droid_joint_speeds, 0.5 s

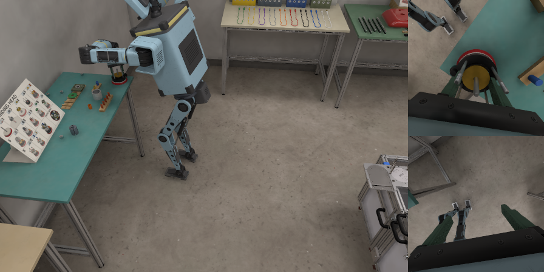R joints -11 117 19 135 98 -64 54, 330 -332 992, 0 1 -100, 0 -100 -1, 110. L joints 108 18 -110 103 -96 70 37, 418 36 880, 2 -1 -100, 77 64 1, 59. Torso joints 467. Base. Camera -827 1626 2107, 25 -67 -70, -94 -34 -2

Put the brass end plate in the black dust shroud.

[0.00, 0.00, 0.00, 0.00, 0.00, 0.00, 0.00, 0.00, 0.00, 0.00, 0.00, 0.00, 0.00, 0.00, 0.00, 0.33, 0.000, 0.000, 0.000, 0.000]
